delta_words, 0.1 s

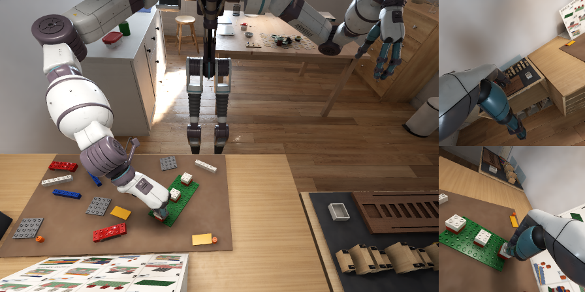R -158 668 312, 0 100 0, 88 0 -47, 0, tips 21 48 153, 25 64 155, 9 55 91. L 552 336 721, 0 100 0, -6 0 100, 119, tips 21 13 152, 30 -130 154, 6 -130 154. Base. Camera 748, 4 74 67, 100 -6 0

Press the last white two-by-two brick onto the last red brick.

R down 6 tipaway 0 open 1t501505498i502491497m500500496 L right 0 B500500500
